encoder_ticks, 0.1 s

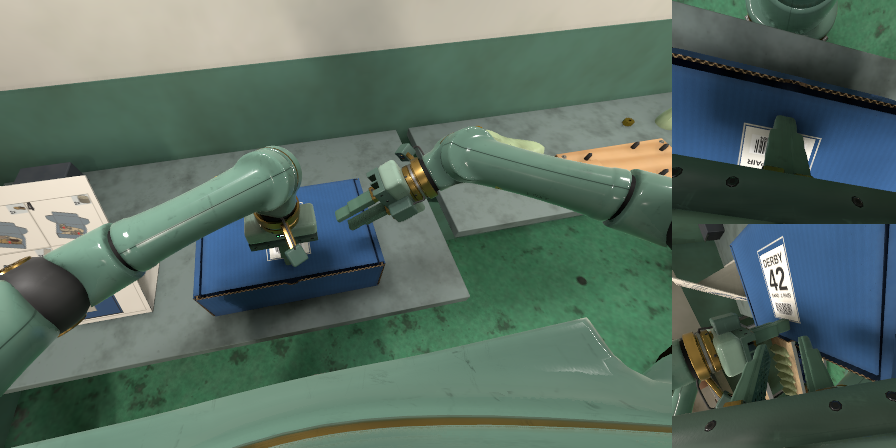R joints 44 52 -65 107 120 -54 43, 388 -97 197, 0 83 -56, 0 -56 -83, 32. L joints 52 13 -73 95 98 -122 115, 370 19 127, -7 0 -100, 1 100 0, 0. Torso joints 476. Base. Head -12 57. Camera 97 -14 650, 53 -11 -84, -20 -98 0
2553,2642,1308,3269,3416,1434,2535,32,2643,2201,1217,3126,3164,654,3359,0,476,0,0,2048,1916,2700

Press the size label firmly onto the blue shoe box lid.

2553,2642,1308,3269,3416,1434,2536,32,2640,2203,1215,3131,3162,655,3361,1,476,0,0,2048,1915,2699
